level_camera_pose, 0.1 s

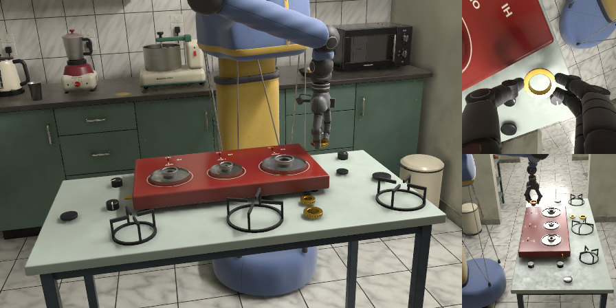R 292 546 1593, 0 100 0, 36 0 93, 55, tips 0 -39 176, 15 38 178, -15 38 178. Base. Camera 632, -2 34 94, 100 5 0
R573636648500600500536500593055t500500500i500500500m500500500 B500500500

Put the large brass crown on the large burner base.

R572628647500600500539500592040t500514497i500489498m500489498
